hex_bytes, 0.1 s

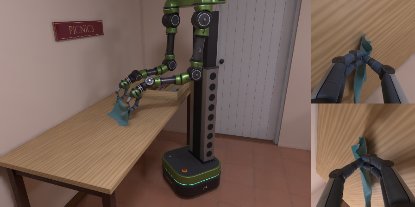R -318 609 1840, -39 90 -18, 83 43 35, 0, tips 0 -8 144, 12 4 146, -12 4 146. L -205 609 1589, -39 90 -18, -80 -43 -41, 0, tips 0 6 146, 12 -5 147, -12 -6 147. Base. Camera 726, -1 34 94, 100 3 0

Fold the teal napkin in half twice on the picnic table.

7FC882819800800800FFF8008008008008008008008008008027748197E97FB7FFFFF800800800800800800800800800800800800
